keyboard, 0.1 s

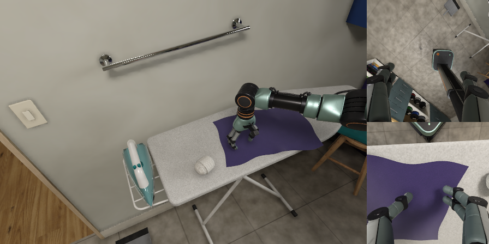R 166 703 607, -1 100 0, -92 -1 -38, 60, tips 0 -39 146, 12 38 146, -12 38 147. L -30 295 -169, 0 100 0, 39 0 92, 126, tips 0 75 145, 12 -74 147, -12 -74 147. Camera 1635, -8 68 73, 99 11 0

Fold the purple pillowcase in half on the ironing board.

R> f2
